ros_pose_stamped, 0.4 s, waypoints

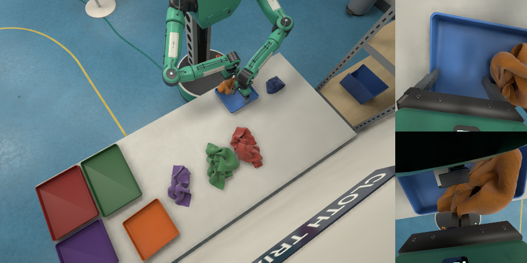R 459 -122 796, 0 0 -100, 0 -100 0, 2. L 603 -131 800, 5 0 -100, -100 0 -5, 107. Base. Camera 1061 -718 2015, -31 17 -94, 53 85 -1
right_pose: {position: {x: 0.4590, y: -0.1217, z: 0.7959}, orientation: {x: 1.000, y: -0.002, z: -0.002, w: 0.002}}
right_gripper: {position: 0.0020}
left_pose: {position: {x: 0.6027, y: -0.1306, z: 0.7996}, orientation: {x: -0.708, y: 0.706, z: -0.017, w: 0.016}}
left_gripper: {position: 0.1067}
base: {forward: 0.0000, left: 0.0000, turn_left: 0.000}

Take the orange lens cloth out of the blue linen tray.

right_pose: {position: {x: 0.4542, y: -0.1224, z: 0.7960}, orientation: {x: 1.000, y: -0.001, z: -0.001, w: 0.001}}
right_gripper: {position: 0.0003}
left_pose: {position: {x: 0.5990, y: -0.1316, z: 0.7962}, orientation: {x: -0.707, y: 0.706, z: -0.017, w: 0.020}}
left_gripper: {position: 0.1079}
base: {forward: -0.0002, left: 0.0000, turn_left: 0.000}
